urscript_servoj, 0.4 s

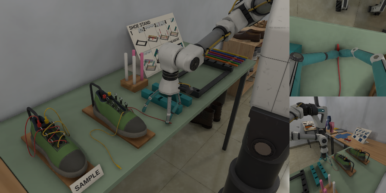R joints 55 53 -99 126 50 -75 15, 373 -175 812, 0 0 -100, 41 91 0, 71, tips 0 -4 198, 5 5 200, -99 57 192. Torso joints 481. Camera -10 487 1419, 51 -67 -54, -80 -61 1
servoj([0.9646, 0.9226, -1.7337, 2.2050, 0.8682, -1.3087, 0.2651])
rq_move(152)
set_thumb([0.000, -0.004, 0.198])
set_index([0.005, 0.005, 0.200])
set_middle([-0.099, 0.057, 0.192])
set_torso([0.481])

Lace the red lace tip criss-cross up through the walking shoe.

servoj([0.9630, 0.9220, -1.7345, 2.2024, 0.8649, -1.3070, 0.2654])
rq_move(149)
set_thumb([0.000, -0.010, 0.200])
set_index([0.004, 0.000, 0.198])
